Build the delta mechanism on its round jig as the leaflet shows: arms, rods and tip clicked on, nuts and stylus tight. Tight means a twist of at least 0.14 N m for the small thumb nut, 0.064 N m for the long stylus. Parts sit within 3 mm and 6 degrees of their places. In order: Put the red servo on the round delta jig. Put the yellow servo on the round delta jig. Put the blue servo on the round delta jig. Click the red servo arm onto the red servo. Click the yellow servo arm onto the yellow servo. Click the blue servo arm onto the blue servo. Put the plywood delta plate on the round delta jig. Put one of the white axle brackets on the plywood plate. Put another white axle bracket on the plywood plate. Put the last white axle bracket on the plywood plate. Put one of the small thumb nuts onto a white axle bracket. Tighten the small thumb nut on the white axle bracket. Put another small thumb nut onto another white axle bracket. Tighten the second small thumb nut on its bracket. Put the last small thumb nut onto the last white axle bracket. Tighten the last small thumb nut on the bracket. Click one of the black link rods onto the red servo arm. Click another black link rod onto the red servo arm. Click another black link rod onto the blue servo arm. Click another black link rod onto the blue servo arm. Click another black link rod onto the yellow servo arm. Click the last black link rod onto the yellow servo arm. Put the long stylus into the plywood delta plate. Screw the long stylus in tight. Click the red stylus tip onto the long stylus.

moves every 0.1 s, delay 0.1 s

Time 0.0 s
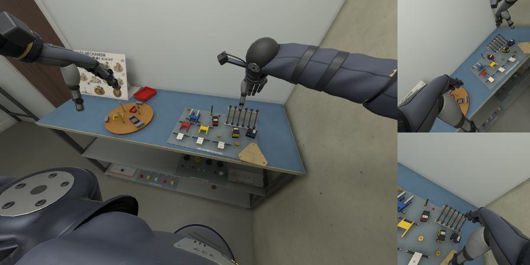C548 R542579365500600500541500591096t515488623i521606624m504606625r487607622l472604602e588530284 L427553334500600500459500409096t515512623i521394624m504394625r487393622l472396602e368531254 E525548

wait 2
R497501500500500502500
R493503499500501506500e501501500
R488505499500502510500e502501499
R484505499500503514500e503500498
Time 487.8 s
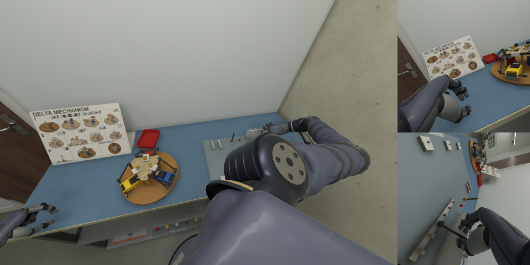C546 R601649393491580560401500485016t515531624i524562625m506562625r490540566l478539560e599581306 L361642282527588538520534408016t515469624i524438625m506437625r490460566l479461559e394600176 E445546

R500504500
R500501499
hold
hold
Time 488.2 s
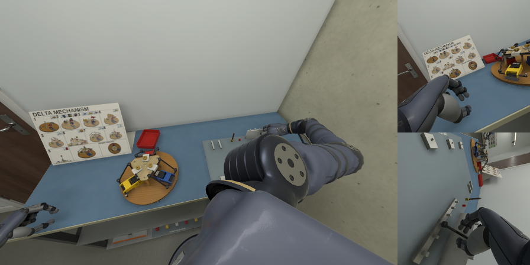C546 R601651394491580560401500485016t515531624i524562625m506562625r490540566l478539560e598583306 L361642282527588538520534408016t515469624i524438625m506437625r490460566l479461559e394600176 E445546

hold
Rt500503500i500496500m500496500
Rt500504500i500495500m500495500
Ri499495500
Rt500504500i499495500m500495500
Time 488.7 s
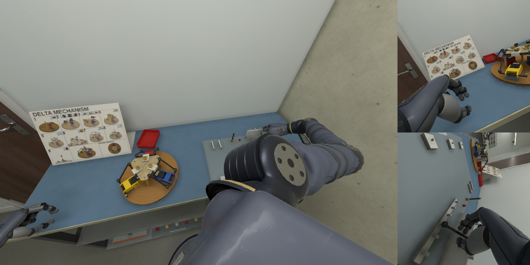C546 R601651393491580560401500485011t515533624i524560625m506559625r490540566l478539560e598583306 L361642282527588538520534408016t515469624i524438625m506437625r490460566l479461559e394600176 E445546

Rt500504500i500495500m500495500
Ri500495500m500495500
Rt499500500i500497500m500499500
Rt500505498i499498498m500498498r500500499l501501499
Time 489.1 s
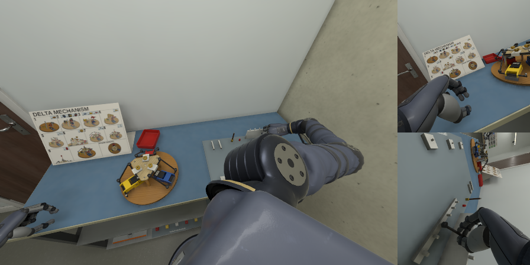C546 R601651393491580560401500485004t515536625i524555626m506555626r490540566l478539560e598583306 L361642282527588538520534408016t515469624i524438625m506437626r490460566l479461559e394600176 E445546

Rt501510497i499496498m500497498r500500497l501500497
Rm500496498
Rt501510497r500500497l501500497
Ri499495498m499495498r500500497l501500497
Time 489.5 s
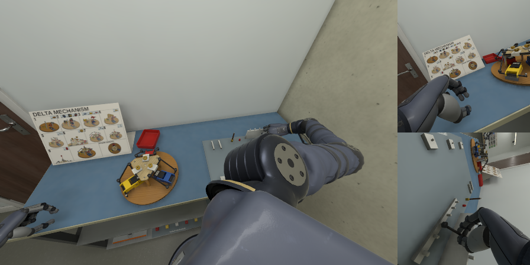C546 R601651393491580560401500485002t515537624i524555625m506555625r490540564l479539557e598583306 L361642282527588538520534408016t515469624i524438625m506437625r490460566l479461559e394600176 E445546

R500500500
Rr500500497l500500498
Rr500501497l500500498
Rl501499500
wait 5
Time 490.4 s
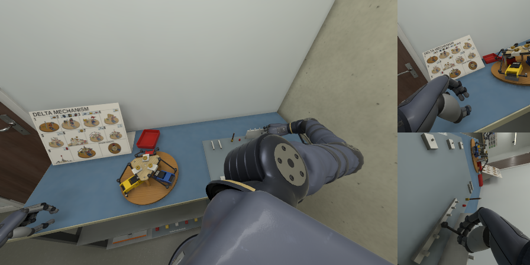C546 R601651393491580560401500485002t515537624i524554625m506554625r490541559l480538554e598583306 L361642282527588538520534408016t515469624i524438625m506437626r490460566l479461559e394600176 E445546

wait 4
R500494500
R499487500499500500500
R495480498495502499500
R489476497490503499500
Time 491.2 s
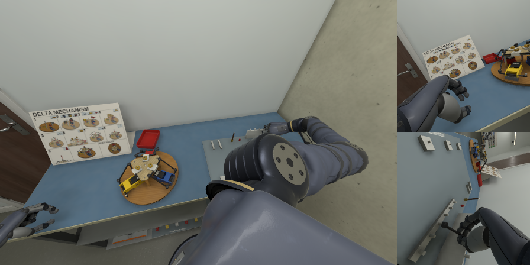C546 R601647393492581558401500485002t515537624i524554625m506554625r490541559l480538554e599581306 L361642282527588538520534408016t515469624i524438625m506437625r490460566l479461559e394600176 E445546

R478477495485504499500e509469499
R468480493483505499500e508466500
R461485492483506499500e505469501
R458489493483507499500e502474507
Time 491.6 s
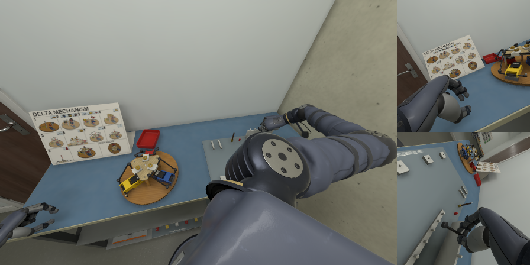C546 R591638390497592539400500492002t515537624i524554625m506554625r490541559l480538554e603568304 L361642282527588538520534408016t515469624i524438625m506437625r490460566l479461559e394600176 E445546

R455492494483507500500e498476514
R452494494483507501500
R449495496484507501500
R447496496485507501500
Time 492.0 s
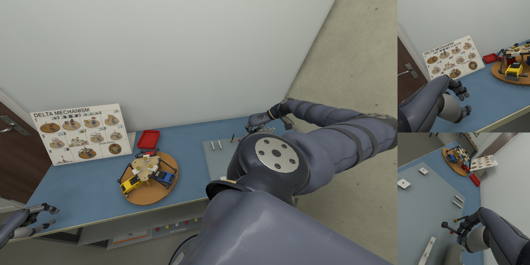C546 R570637386500599515400500503002t515537624i524554625m506554625r490541559l480538554e602559309 L360643282527588538520534408016t515469624i524438625m506437625r490460566l479461559e394601176 E445546

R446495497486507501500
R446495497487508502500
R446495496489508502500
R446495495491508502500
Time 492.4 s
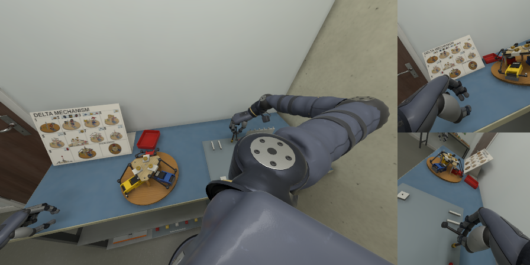C546 R547635384499600495401500514002t515537624i524554625m506554625r490541559l480538554e598554319 L361643282527588538520534408016t515469624i524438625m506437626r490460566l479461559e394601176 E445546

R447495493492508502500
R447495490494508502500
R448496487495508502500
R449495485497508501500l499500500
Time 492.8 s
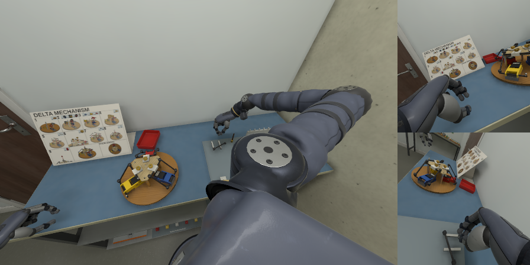C546 R523633380496599484403500526000t516542623i523552624m505551624r490541559l480538554e593551328 L361643282527588538520534408016t515469624i524438625m506437625r490460566l479461559e394601176 E445546

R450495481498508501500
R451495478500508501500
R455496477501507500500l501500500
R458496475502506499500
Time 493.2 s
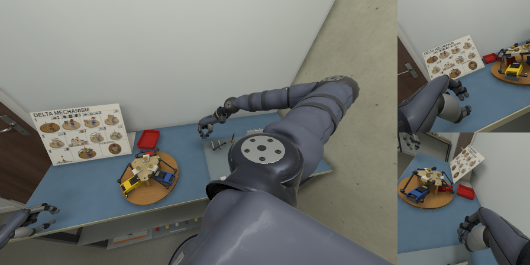C546 R502631372493598483407500537000t515543622i523552624m505551624r490541559l478538554e588547334 L361643282527588538520534408016t515469624i524438625m506437625r490460566l479461559e394601176 E445546

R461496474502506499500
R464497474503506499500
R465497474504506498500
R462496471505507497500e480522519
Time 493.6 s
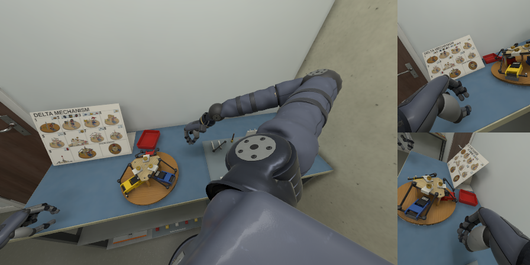C546 R486630360494599487410501544000t515543622i523552624m505551624r490541559l479538554e581546341 L361643282527588538520534408016t515469624i524438625m506437626r490460566l479461559e394601176 E445546

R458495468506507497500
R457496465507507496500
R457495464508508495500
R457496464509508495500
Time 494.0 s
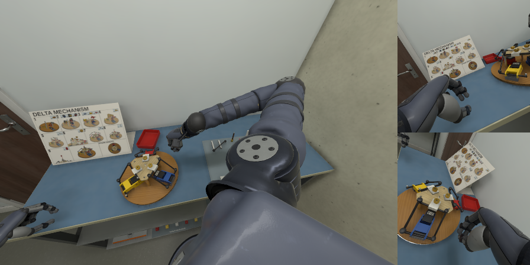C546 R468627346499600496415501553000t515543622i523552624m505551624r490541559l479538554e568555351 L361642282527588538520534408016t515469624i524438625m506437625r490460566l479461559e394600176 E445546

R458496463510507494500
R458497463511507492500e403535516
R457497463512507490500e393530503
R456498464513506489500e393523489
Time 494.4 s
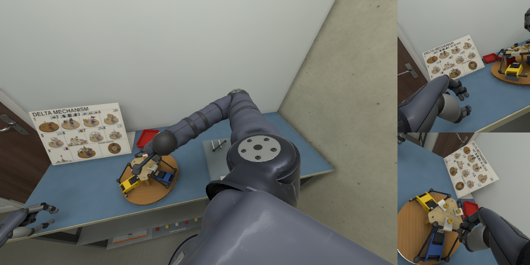C546 R450625331508599511421500562000t515543622i523552624m505551624r490541559l479538554e533571362 L361642282527589538520534408016t515469624i524438625m506437625r490460566l479461559e394600175 E445546

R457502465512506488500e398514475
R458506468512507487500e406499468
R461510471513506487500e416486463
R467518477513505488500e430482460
